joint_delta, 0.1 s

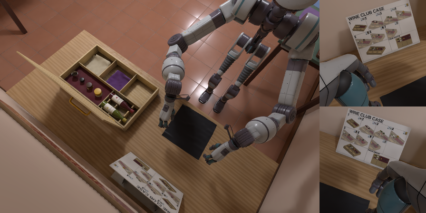R joints 73 31 -38 85 45 -73 38, 886 -165 958, -4 28 -96, 100 -2 -4, 39, tips 21 28 153, 30 87 155, 6 88 154. L joints 72 25 -34 82 41 -75 33, 899 139 956, -4 -28 -96, -100 1 4, 36, tips 21 -30 153, 30 -87 155, 5 -87 155. Torso joints 482. Base. Camera 1333 -40 2197, -37 -17 -91, -58 81 8

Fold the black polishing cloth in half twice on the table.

R475519504556477509523505t501496500i500504500m500504500 L477523496559487506525506t500505500i500496500m500496500
